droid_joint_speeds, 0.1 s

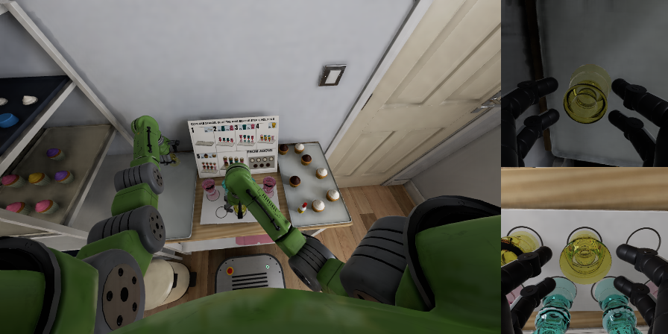R joints -37 -30 65 74 52 -137 -1, 362 14 89, 2 2 -100, 0 100 2, 62, tips 18 -39 146, 18 39 146, -18 39 146, -18 -39 146. L joints 17 45 16 26 30 -93 10, 681 368 63, 15 0 -99, -99 1 -15, 52, tips 19 34 146, 18 -34 147, -18 -34 147, -18 34 147. Torso joints 733. Base. Camera 104 -5 786, 54 -5 -84, -9 -100 0

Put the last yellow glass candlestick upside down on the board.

[-0.01, -0.12, 0.31, -0.06, 0.19, -0.26, 0.20, 0.51, 0.000, 0.000, 0.000, 0.000, 0.000, 0.000, 0.000, 0.000, 0.000, 0.000, 0.000, 0.000, 0.00, 0.15, -0.17, -0.09, -0.06, 0.14, -0.06, 0.59, 0.000, 0.000, 0.000, 0.000, 0.000, 0.000, 0.000, 0.000, 0.000, 0.000, 0.000, 0.000, 0.000, 0.000, 0.000, 0.00]
